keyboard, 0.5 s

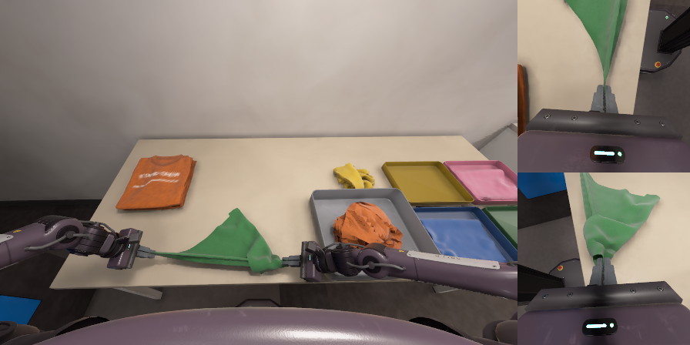R 97 699 175, -73 67 14, 20 0 98, 2. L -379 682 195, 34 94 9, 5 8 -100, 2. Base. Head 0 50. Camera 761, 0 77 64, 100 0 0

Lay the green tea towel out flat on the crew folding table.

R> d1 f13 w1 z17 L> x2
